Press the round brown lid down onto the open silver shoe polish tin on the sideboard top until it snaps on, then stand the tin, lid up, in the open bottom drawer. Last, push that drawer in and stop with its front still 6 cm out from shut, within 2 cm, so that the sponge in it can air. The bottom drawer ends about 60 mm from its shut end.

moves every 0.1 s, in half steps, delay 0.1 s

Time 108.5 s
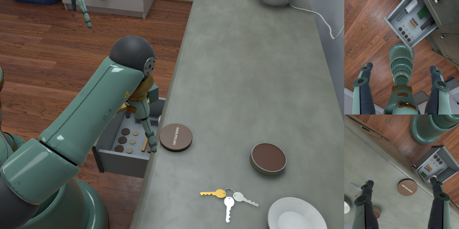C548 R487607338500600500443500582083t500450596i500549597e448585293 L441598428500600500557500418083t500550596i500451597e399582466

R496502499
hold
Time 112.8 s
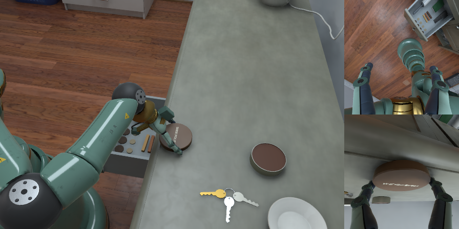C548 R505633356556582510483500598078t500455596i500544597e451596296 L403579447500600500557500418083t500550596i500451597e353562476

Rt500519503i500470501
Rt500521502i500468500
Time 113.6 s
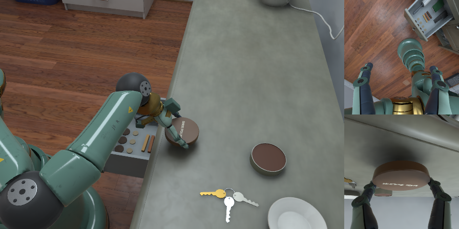C548 R512623354557582509486500599074t500457597i500542597e453596298 L403579447500600500557500418083t500550596i500451597e353562476

R587480474500520500500
R595496473500522500500
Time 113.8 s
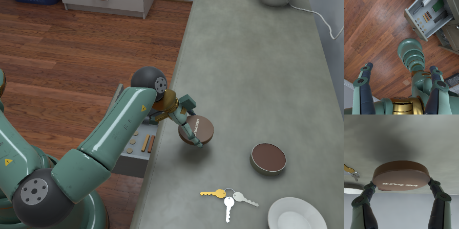C548 R521621351557582505493499600074t500457597i500542597e457601303 L403579447500600500557500418083t500550596i500451597e353562476

R596502473500520500500
R595502471498520499500
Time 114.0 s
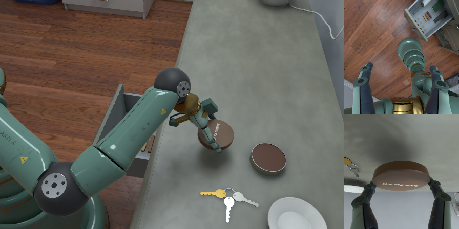C548 R532621348557582500501499600074t500457597i500542597e461604309 L403579447500600500557500418083t500550596i500451597e353562476

R592500469499520497500
R576498476501516498500
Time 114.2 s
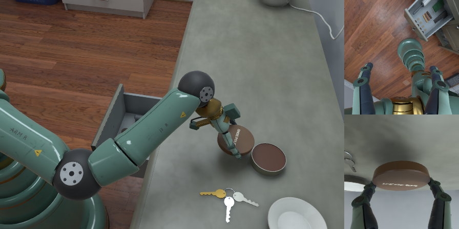C548 R543621344557582496508500600074t500457597i500542597e465605317 L403579447500600500557500418083t500550596i500451597e353562476

R557498481500510500500
R540498486
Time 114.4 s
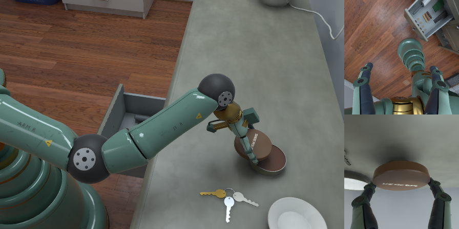C548 R549622342557582494512499599074t500457597i500542597e468603323 L403579447500600500557500418083t500550596i500451597e353561476

R528498489
R516498493
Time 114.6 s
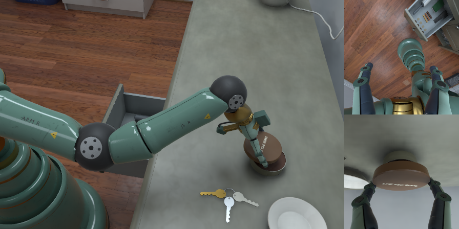C548 R553622341557582493512499599074t500457597i500542597e469601327 L403579447500600500557500418083t500550596i500451597e353561476

hold
R498498499
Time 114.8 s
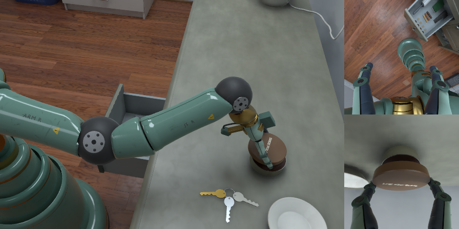C548 R554622341557582493512500599074t500457597i500542597e470600328 L403579447500600500557500418083t500550596i500451597e353561476

hold
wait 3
R500508500498500484500
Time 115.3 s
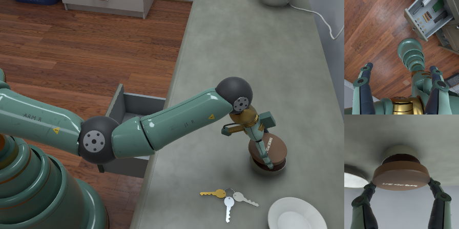C548 R554622341557582493512500599074t500457597i500542597e470600328 L403579447500600500557500418083t500550596i500451597e353561476

R500518500495500470500
R498518499495500470500
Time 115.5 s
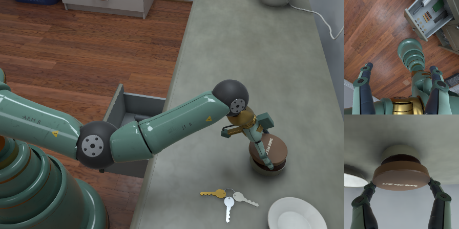C548 R555624341565575491512501599074t500457597i500542597e468604324 L403579447500600500557500418083t500550596i500451597e353562476

R497512501499500476500
R496512500499500487500
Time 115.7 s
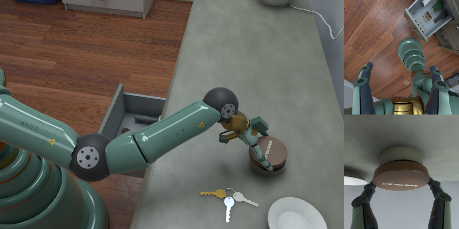C548 R555625341572569491512500599074t500457597i500542597e466607321 L403579447500600500557500418083t500550596i500451597e353561476

R496512499
R500508500
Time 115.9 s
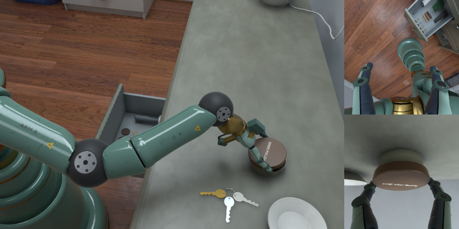C548 R555627341573567490512501599074t500457597i500542597e465608320 L403579447500600500557500418083t500550596i500451597e353562476

R504502500
R507500498
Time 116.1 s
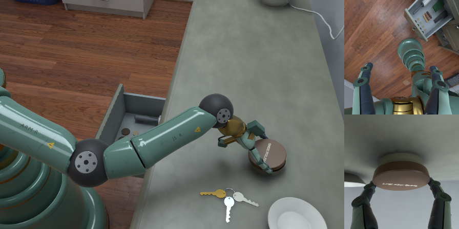C548 R555627341573567490513501599074t500457597i500542597e466608321 L403579447500600500557500418083t500550596i500451597e353562476

R507500498
R505500498501500503500
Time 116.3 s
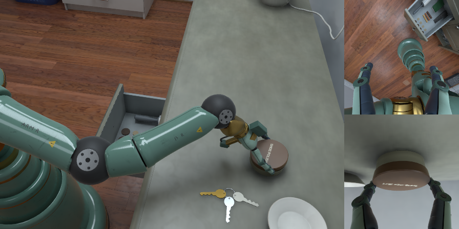C548 R557628341573567490512501599074t500457597i500542597e466607323 L403579447500600500557500418083t500550596i500451597e353562476

R505500498502500507500
R505502498501500513500
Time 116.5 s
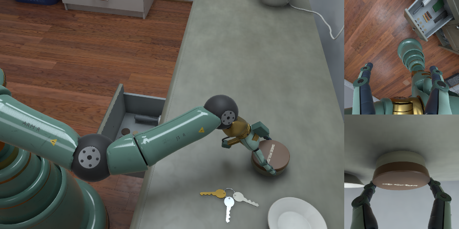C548 R557628340571569491513500599074t500457597i500542597e467607324 L403579447500600500557500418083t500550596i500451597e353561476

R504504500503500520500
R503504499502500522500
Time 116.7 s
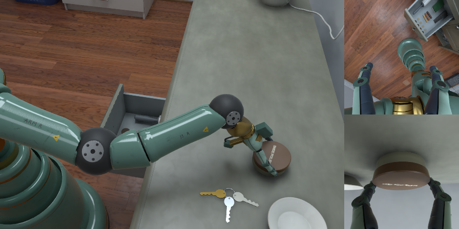C548 R558629340566575492513500599074t500457597i500542597e469605328 L403579447500600500557500418083t500550596i500451597e353562476

R500502500502500522500
R498500499501500513500
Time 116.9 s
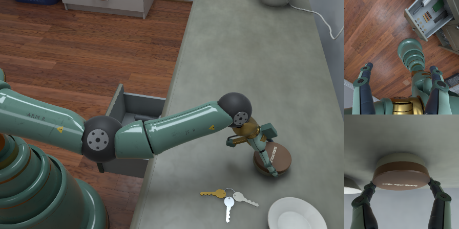C548 R559629340560580492512500599074t500457597i500542597e471601333 L403579447500600500557500418083t500550596i500451597e353562476

hold
hold
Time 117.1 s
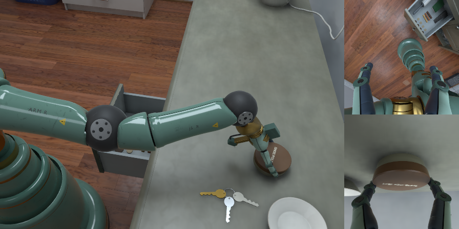C548 R559630340558581492512501599074t500457597i500542597e471600335 L403579447500600500557500418083t500550596i500451597e353561476

hold
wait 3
R493496502
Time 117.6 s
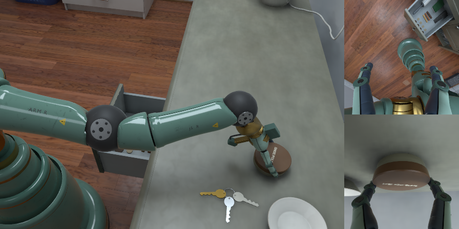C548 R559630340558581492512501599074t500457597i500542597e471600335 L403579447500600500557500418083t500550596i500451597e353561476

hold
hold
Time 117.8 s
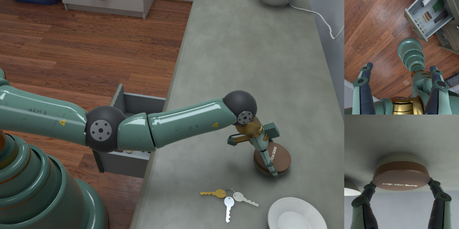C548 R558629340558581492512501599074t500457597i500542597e471600334 L403579447500600500557500418083t500550596i500451597e353561476

hold
R496502500t500529500i500457494
R496506500t500530499i500455492
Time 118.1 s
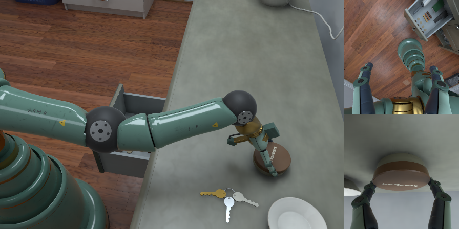C548 R558629340558581492512501599074t500457597i500542597e471600334 L403579447500600500557500418083t500550596i500451597e353561476

R496510499t500531499i500454492
R496512499
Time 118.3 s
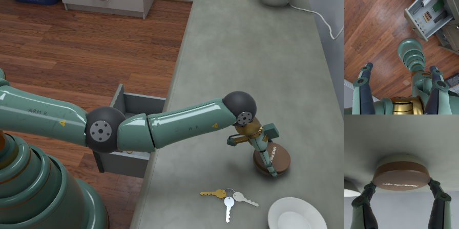C548 R558630340558581492512500599074t500457597i500542597e471601334 L403579447500600500557500418083t500550596i500451597e353561476

R496516499
R496518499
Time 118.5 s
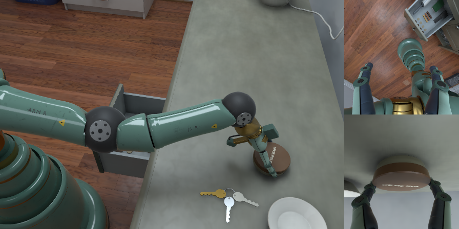C548 R558630340559581492512500599074t500457597i500542597e471601334 L403579447500600500557500418083t500550596i500451597e353561476

R498518499
hold
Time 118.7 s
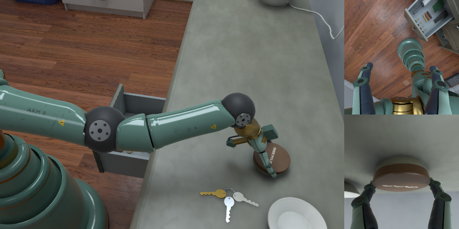C548 R558631340559580493512500599074t500457597i500542597e471601335 L403579447500600500557500418083t500550596i500451597e353562476

R496506499
R496496499
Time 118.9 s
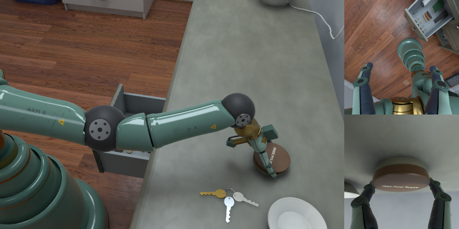C548 R558631341559580492512500599074t500457597i500541597e471601335 L403579448500600500557500418083t500550596i500451597e354562476

R497482497
R497468497
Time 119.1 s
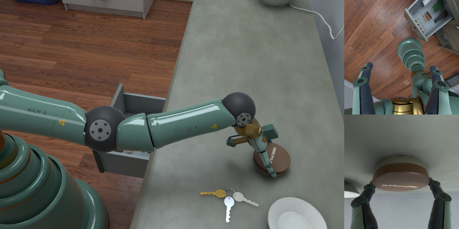C548 R559630341558581492512500599074t500457597i500541597e471600334 L403579447500600500557500418083t500550596i500451597e353562476

R495460496
R494462498
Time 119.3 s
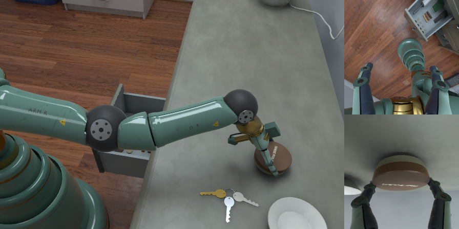C548 R559627340558581492512500599074t500457597i500541597e471598334 L403579447500600500557500418083t500550596i500451597e353562476

R496470500
R496480500
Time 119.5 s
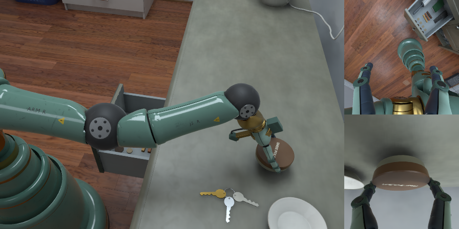C548 R559623340558581492512500599074t500457597i500541597e471597334 L403579447500600500557500418083t500550596i500451597e353561476

hold
R496494500
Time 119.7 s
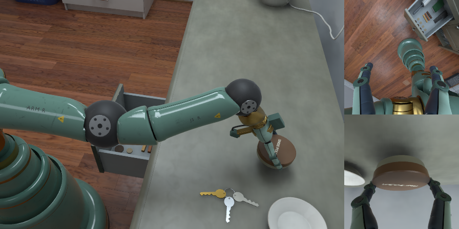C548 R559621340558581492512501599074t500457597i500541597e472596334 L403579447500600500557500418083t500550596i500451597e353561476

hold
hold
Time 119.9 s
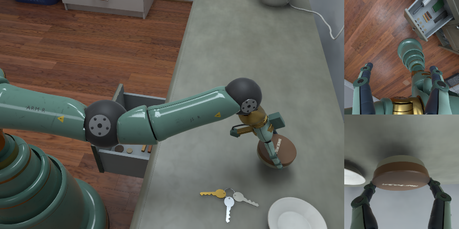C548 R559621340558581492512501599074t500457597i500541597e472596335 L403579447500600500557500418083t500550596i500451597e353561476

R480496512500502500500t500530499i500456493
R464496527500506500500t500528499i500459494
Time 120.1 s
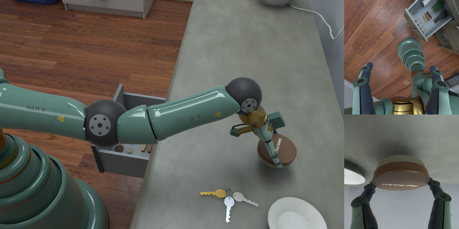C548 R558621341558581492513501599074t500457597i500541597e471598333 L403579447500600500557500418083t500550596i500451597e353561476

R443496540500508500500t500527500i500461495
R427498555502510501500t500525500i500462496
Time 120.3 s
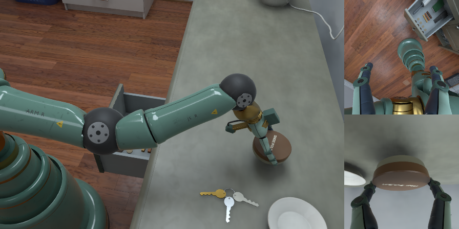C548 R554621344558581491515501599074t500457597i500542597e470602329 L403579447500600500557500418083t500550596i500451597e353561476

R419498565502512501500t500525501i500463497
R418498567500514500500t500524501i500464497
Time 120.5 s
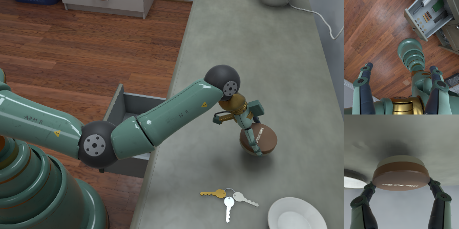C548 R546621351557581489519500598074t500457597i500542597e468606326 L403579447500600500557500418083t500550596i500451597e353561476

R418498567500514500500
R416498566500514500500
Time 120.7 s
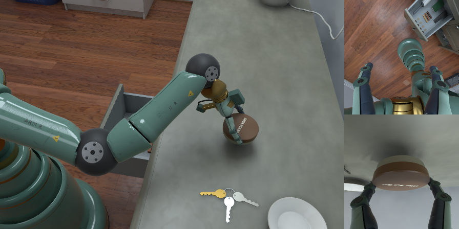C548 R537621358557581485524500597074t500457597i500542597e467608326 L403579447500600500557500418083t500550596i500451597e353561476

R414500565502514501500
R414500565502512501500e502514529
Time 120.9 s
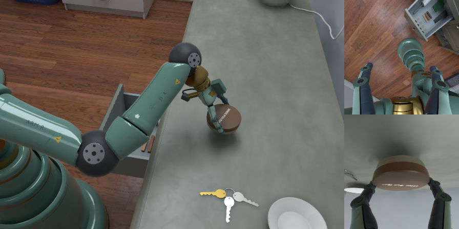C548 R528621365556581483529500596074t500457597i500542597e467611328 L403579447500600500557500418083t500550596i500451597e353561476

R415498563500512500500t500523501i500465498e505510536
R417492564500512500500e513482533
